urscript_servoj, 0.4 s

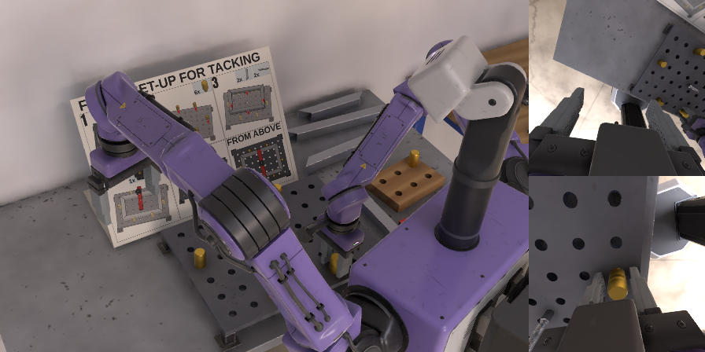R joints 113 33 53 132 70 70 -9, 328 -97 69, 0 0 -100, -99 13 0, 38. L joints 161 18 13 85 8 -96 40, 519 275 376, 0 0 -100, 0 -100 0, 94. Torso joints 747. Base. Camera -244 767 1226, 50 -55 -66, -72 -69 3
servoj([1.9798, 0.5817, 0.9185, 2.3058, 1.2206, 1.2238, -0.1621]) # right
rq_move(151) # right
servoj([2.8097, 0.3088, 0.2252, 1.4859, 0.1368, -1.6679, 0.6938]) # left
rq_move(0) # left
set_torso([0.747])
set_base([0.000, 0.000, 0.0000])

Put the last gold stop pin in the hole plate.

servoj([2.1232, 0.7131, 0.9419, 2.3631, 1.3351, 1.3181, -0.3206]) # right
servoj([2.8097, 0.3076, 0.2259, 1.4859, 0.1374, -1.6681, 0.6947]) # left
set_base([0.000, 0.000, -0.0003])
